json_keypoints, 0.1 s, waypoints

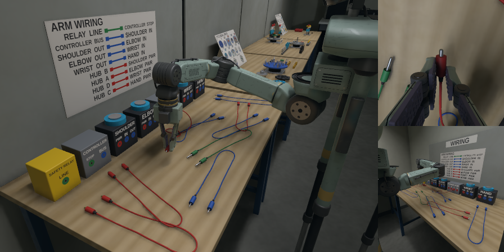R 616 307 83, 0 1 -100, 98 22 1, 12. Base. Camera 203 954 547, 41 -79 -46, -89 -46 0
{"arm": {"points": [615.8, 306.2, 202.5, 600.6, 303.3, 82.4, 632.2, 310.4, 82.6]}, "base": [0.0, 0.0, 0.000]}

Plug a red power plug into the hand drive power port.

{"arm": {"points": [627.8, 247.9, 222.5, 617.8, 247.6, 102.5, 637.8, 248.8, 102.5]}, "base": [0.3, 0.0, 0.000]}
